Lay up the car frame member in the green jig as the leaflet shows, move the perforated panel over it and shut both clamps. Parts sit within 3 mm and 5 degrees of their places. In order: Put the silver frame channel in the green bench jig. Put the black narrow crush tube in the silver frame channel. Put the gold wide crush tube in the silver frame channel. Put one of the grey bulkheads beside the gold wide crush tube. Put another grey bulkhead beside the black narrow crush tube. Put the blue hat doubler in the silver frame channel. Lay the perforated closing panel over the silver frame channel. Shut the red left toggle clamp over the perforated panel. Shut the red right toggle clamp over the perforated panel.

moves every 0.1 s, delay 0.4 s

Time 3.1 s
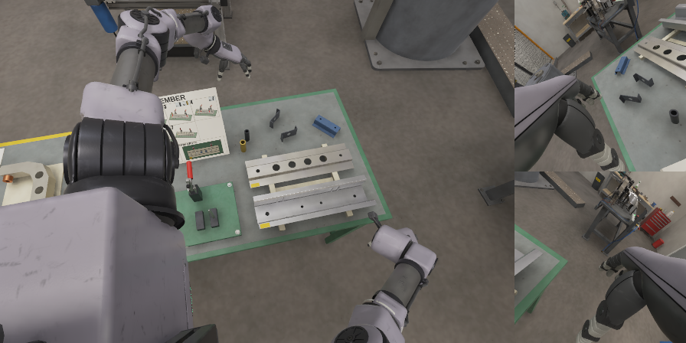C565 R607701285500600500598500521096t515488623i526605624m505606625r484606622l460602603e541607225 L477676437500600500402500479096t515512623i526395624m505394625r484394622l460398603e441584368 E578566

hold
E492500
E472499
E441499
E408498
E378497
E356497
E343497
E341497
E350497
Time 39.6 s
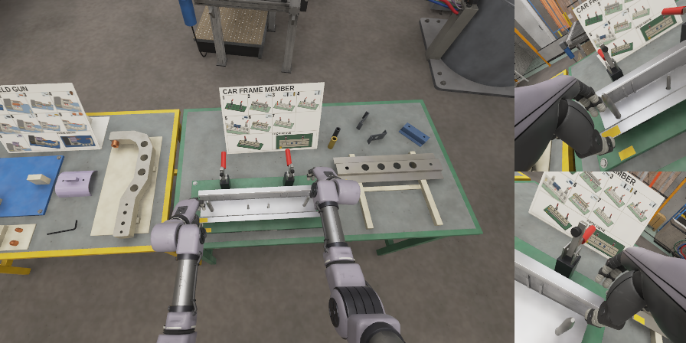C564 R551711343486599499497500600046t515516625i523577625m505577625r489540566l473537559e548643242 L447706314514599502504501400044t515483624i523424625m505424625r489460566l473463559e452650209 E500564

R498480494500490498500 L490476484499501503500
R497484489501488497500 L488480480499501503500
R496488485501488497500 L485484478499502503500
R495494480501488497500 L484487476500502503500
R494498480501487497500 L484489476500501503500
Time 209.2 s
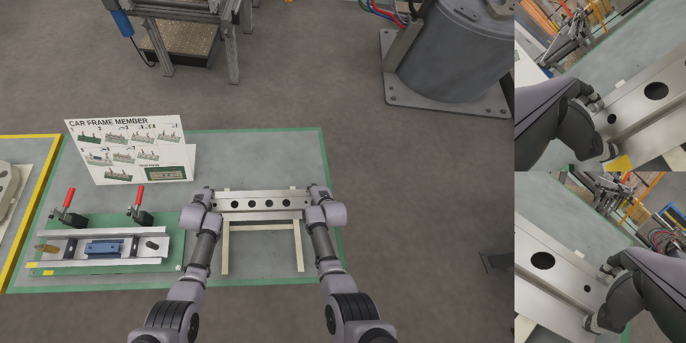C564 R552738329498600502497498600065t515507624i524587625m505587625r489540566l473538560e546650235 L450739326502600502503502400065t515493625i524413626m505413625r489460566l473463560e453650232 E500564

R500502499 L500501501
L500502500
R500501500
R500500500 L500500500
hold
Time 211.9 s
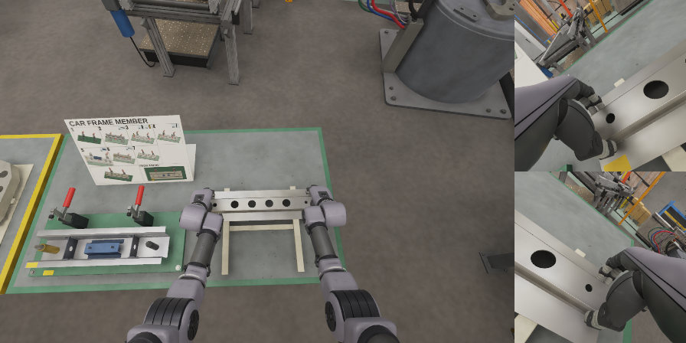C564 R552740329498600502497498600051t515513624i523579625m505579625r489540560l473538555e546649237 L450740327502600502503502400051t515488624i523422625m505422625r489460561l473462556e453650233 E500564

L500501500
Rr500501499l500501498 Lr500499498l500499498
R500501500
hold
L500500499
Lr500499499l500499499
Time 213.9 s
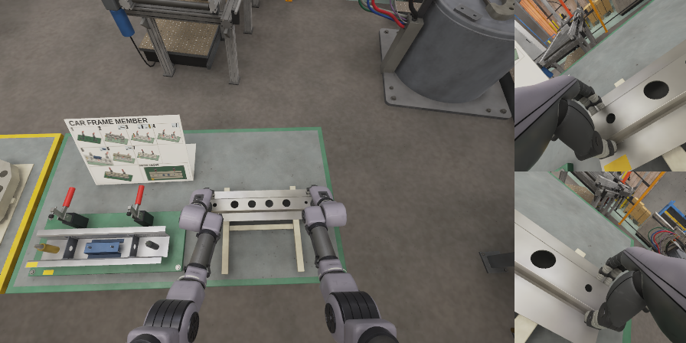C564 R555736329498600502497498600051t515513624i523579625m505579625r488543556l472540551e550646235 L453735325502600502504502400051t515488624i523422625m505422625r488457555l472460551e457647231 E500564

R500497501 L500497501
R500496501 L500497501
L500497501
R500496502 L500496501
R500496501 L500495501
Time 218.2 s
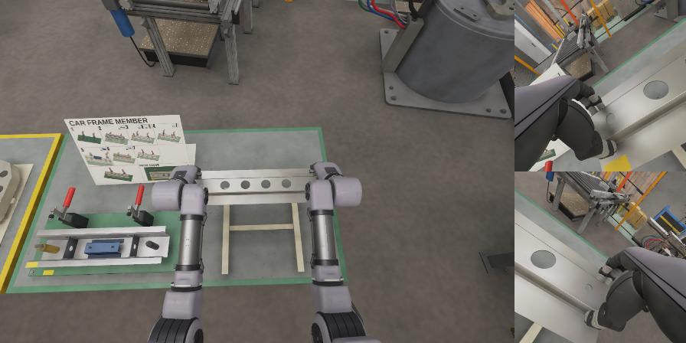C564 R550691331498600502497498600051t515513624i523579625m505580625r488543556l472540551e542648227 L448691328502600502504502400051t515488624i523422625m505422625r488457555l472460551e460649224 E500564

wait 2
B499504500
B497510500
R499498501 B494518500
B491525500
B489532500
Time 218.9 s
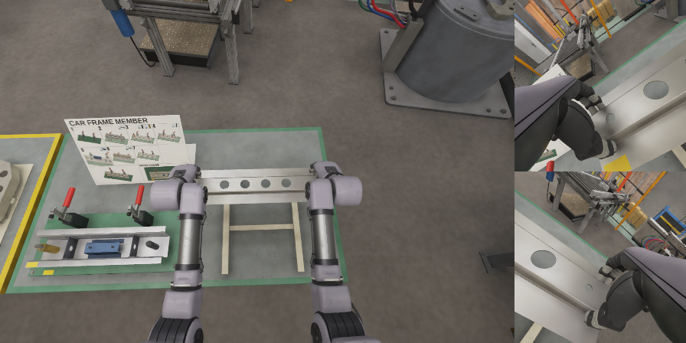C564 R550691331498600502497498600051t515513624i523579625m505580625r488543556l472540551e542648227 L448691328502600502504502400051t514488624i523422625m505422625r488457555l472460551e459649224 E500564

B487539500
B485544500
B484549500
B482555500
B480560500
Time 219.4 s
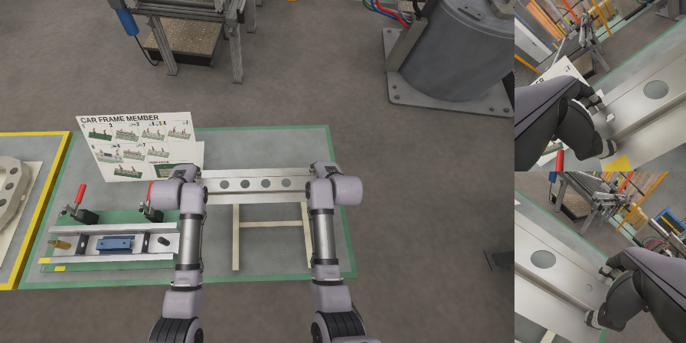C564 R544692332498600502497498600051t515513624i523579625m505580625r488543556l472540551e535649227 L442692329502600502504502400051t515488624i523422625m505422625r488457555l472460551e452650224 E500564

Rt504526495m500488497 B479563500
B478566500
B477568500
B477570500
B477570500
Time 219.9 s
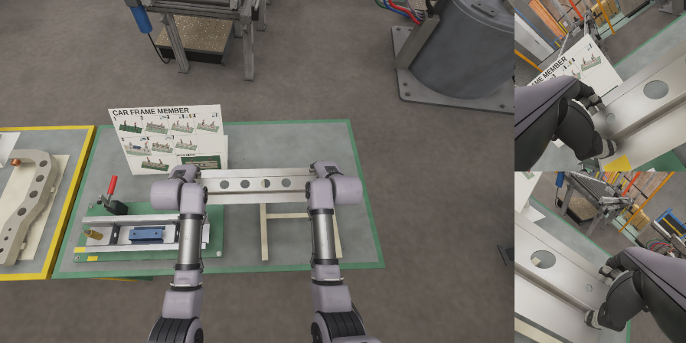C563 R547693334498600502497498600051t515513624i523579625m505580625r488543556l472540551e539651230 L445693331502600502504502400051t515488624i523422625m505422625r488457555l472460551e456651227 E500564

B476572500
B476571500
B477567500
B478566500
B480561500
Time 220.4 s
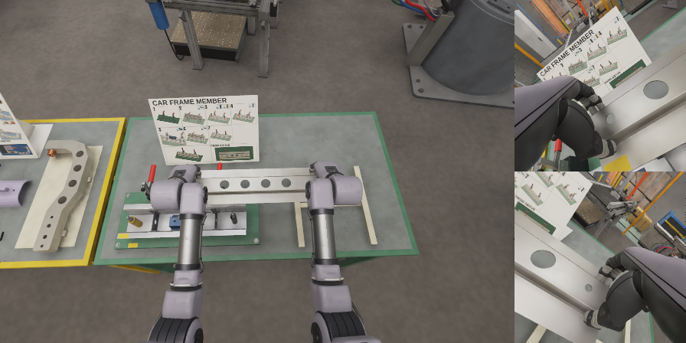C564 R542690334498600502496498600051t515513624i523579625m505579625r488543556l472540551e535648229 L440691330502600502505502400051t515488624i523422625m505422625r488457555l472460551e452649226 E500564

B481559500
B482554500
B483549500
B486542500
Rt502526495 B488537500
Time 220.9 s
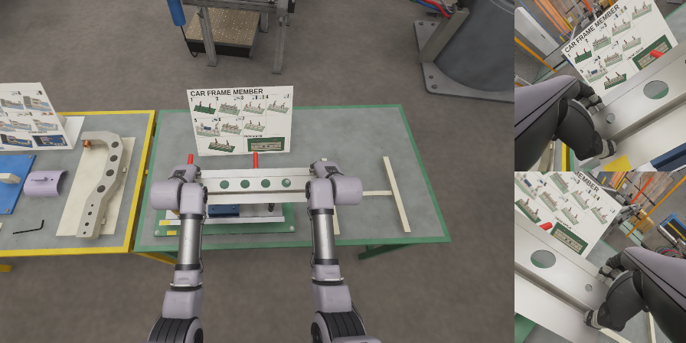C564 R546691329498600502497498600051t515513624i523579625m505579625r488543556l472540551e537649225 L444691327502600502503502400051t515488624i523422625m505422625r488457555l472460551e455649222 E500564

B490530500
B493522500
R502498501 B495515500
B497508500
hold
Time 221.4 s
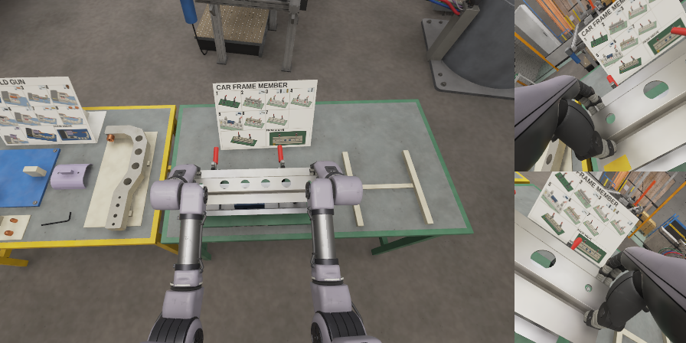C564 R547692332498600502497498600051t515513624i523579625m505579625r488543556l472540551e539649228 L445692329502600502504502400051t515488624i523422625m505422625r488457555l472460551e457650225 E500564

hold
hold
hold
hold
hold
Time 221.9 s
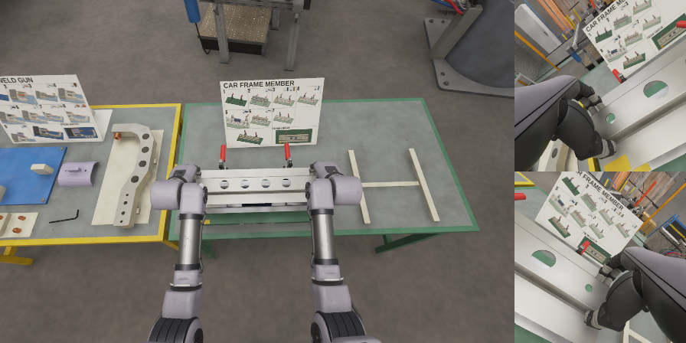C564 R550691333498600502496498600051t515513624i523579625m505579625r488543556l472540551e542648229 L449691330502600502504502400051t515488624i523422625m505422625r488457555l472460551e460649225 E500564

R500500501 L500500501
R500503501 L500503501
R500506500 L500506500
R500508500 L500508500
R501511500 L500511500
R501512501 L500513501
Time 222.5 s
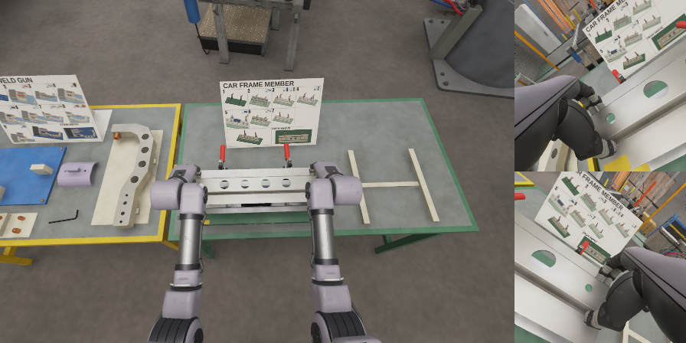C564 R550691333498600502496498600051t515513624i523579625m505579625r488543556l472540551e542648229 L448691330502600502504502400051t515488624i523422625m505422625r488457555l472460551e459649225 E500564

R501514501 L501514501
R500513501 L500513501
R500513500 L500513500
R500512500 L500512500
R501510500 L501510500
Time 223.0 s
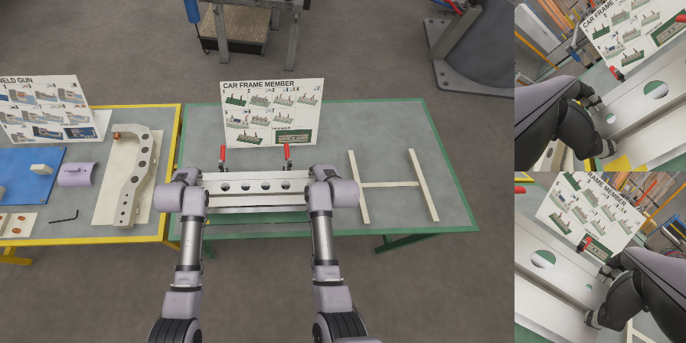C564 R550697333498600502496498600051t515513624i523579625m505579625r488543556l472540551e543648228 L448697329502600502504502400051t515488624i523422625m505422625r488457555l472460551e459649225 E500564

R501507501 L501508501
R500505501 L500505501
R499503501 L500503501
R500501501 L500501501
R500499501
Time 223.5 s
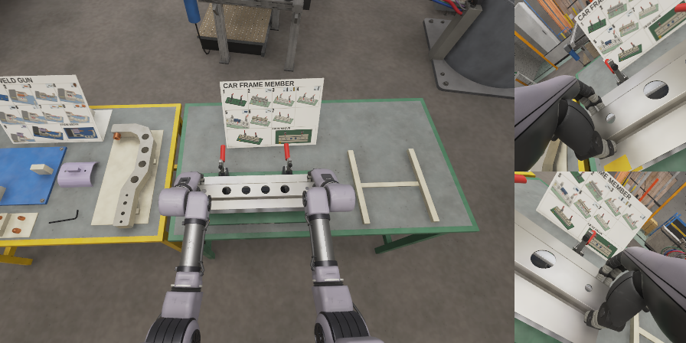C564 R550705333498600502496498600051t515513624i523579625m505579625r488543556l472540551e544649228 L449705329502600502504502400051t515488624i523422625m505422625r488457555l472460551e458649225 E500564

hold
hold
R500499501 L500499501
R500501501 L500501500
R500503501 L501502500
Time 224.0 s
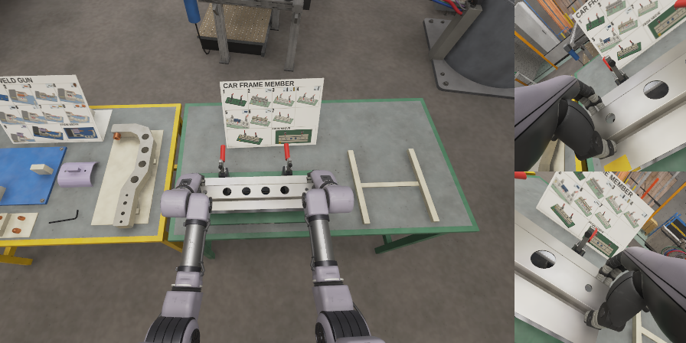C564 R550706333498600502496498600051t515513624i523579625m505579625r488543556l472540551e544648228 L449706329502600502504502400051t515488624i523422625m505422625r488457555l472460551e458649225 E500564

R500503501 L501503500
R501503501 L501503501
R500503501 L500503501
R500503501 L500503501
R500503501 L500504501
R500504501 L500504501
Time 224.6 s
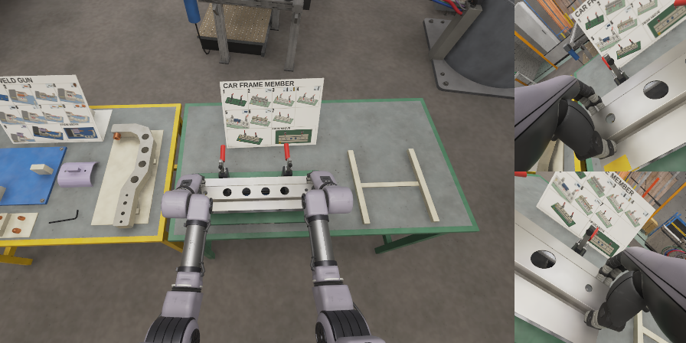C564 R551708333498600502496498600051t515513624i523579625m505579625r488543556l472540551e545648229 L449708329502600502504502400051t515488624i523422625m505422625r488457555l472460551e458649225 E500564

R500504501 L500504501
R500504501 L500504501
R500504501 L500504501
R500504501 L500503501
R500503500 L500503501
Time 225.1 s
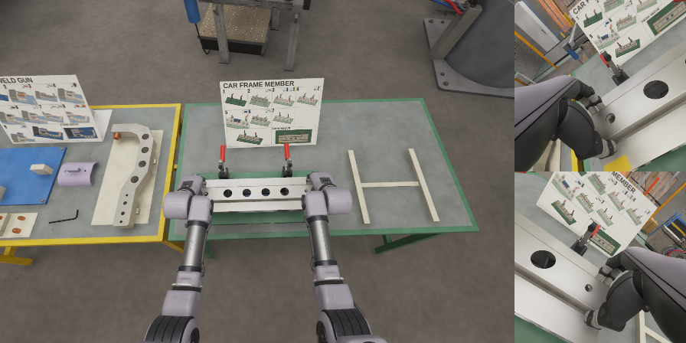C564 R551711333498600502496498600051t515513624i523579625m505579625r488543556l472540551e545648229 L449711329502600502504502400051t515488624i523422625m505422625r488457555l472460551e457649225 E500564

R500502501 L500503501
R500503500 L500503501
R499503501 L500503500
R500503500 L500503500
R500502500 L500502500
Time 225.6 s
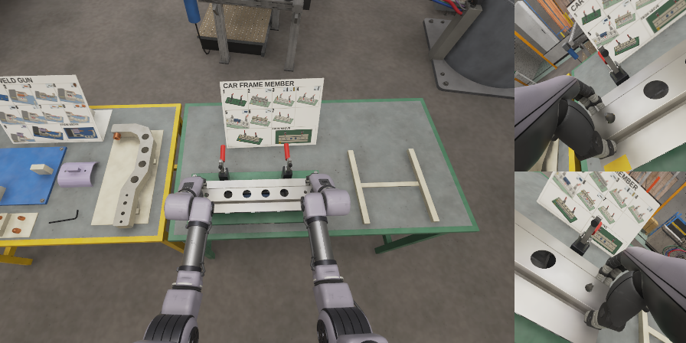C564 R551714333498600502496498600051t515513624i523579625m505579625r488543556l472540551e546648230 L449714329502600502504502400051t515488624i523422625m505422625r488457555l472460551e457649226 E500564

R500502500 L500501500
L500501500
R500501501 L500501500
L500501500
R500501501 L500501501
